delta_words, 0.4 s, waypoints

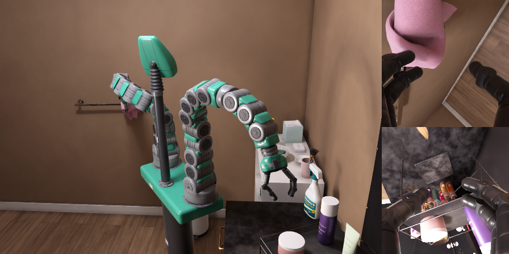R 288 691 1001, 24 90 -35, 97 -23 6, 40, tips 0 -29 146, 12 28 147, -12 28 147. L -520 765 2306, -13 81 57, 17 59 -79, 63, tips 0 39 145, 12 -45 146, -12 -37 147. Camera 1095, -2 38 92, 100 6 0

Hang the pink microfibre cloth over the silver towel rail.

R right 0 tipaway 0 close 1t500500500i500499500m500499500 L left 4 up 76 near 29 tipnear 10 tipright 2 close 3t500500500i500507500m500499500
